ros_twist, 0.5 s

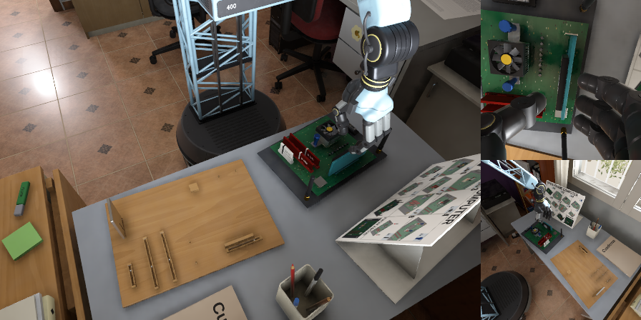R 756 22 892, 0 0 -100, 98 20 0, 36, tips 0 -31 176, 30 29 178, 0 28 178, -30 29 178. Camera 1146 -508 1552, -55 27 -79, 45 89 -1

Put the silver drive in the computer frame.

twist: {linear: {x: -0.027, y: -0.167, z: 0.014}, angular: {x: -0.01, y: 0.00, z: 0.30}}
gripper: {position: 0.036}
thumb: {thumb_x: 0.000, thumb_y: 0.000, thumb_z: 0.000}
index: {index_x: 0.000, index_y: 0.000, index_z: 0.000}
middle: {middle_x: 0.000, middle_y: 0.000, middle_z: 0.000}
ring: {ring_x: 0.000, ring_y: 0.000, ring_z: 0.000}
